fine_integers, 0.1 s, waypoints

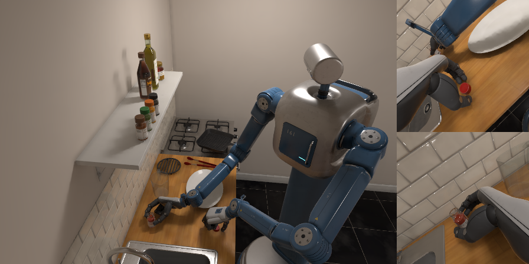R 758 -452 56, 90 13 -42, 14 -99 0, 52, tips 22 31 176, 33 104 178, 8 105 177, -14 57 93, -30 56 84. L 480 -198 21, 0 0 -100, -50 86 0, 52, tips 21 -29 177, 33 -103 178, 9 -103 178, -14 -57 94, -30 -55 84. Camera 1164 521 1353, -51 -66 -56, -79 61 0
75806,-45219,5625,-25751,-1820,-16473,5242,2171,3073,17597,3331,10422,17784,848,10469,17737,-1444,5686,9264,-3004,5559,8359,48006,-19815,2109,8211,-30304,-42,5216,2072,-2919,17687,3349,-10280,17805,856,-10251,17786,-1430,-5723,9402,-2993,-5538,8447

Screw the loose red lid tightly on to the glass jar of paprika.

75843,-45271,5714,-25850,-1867,-16352,3570,2160,3873,17624,3331,9295,17789,899,9345,17762,-1451,5700,9368,-2977,5549,8453,48097,-19748,1904,8372,-30291,38,2709,2153,-4338,17658,3352,-8961,17808,856,-8950,17789,-1368,-5682,9389,-3025,-5533,8478
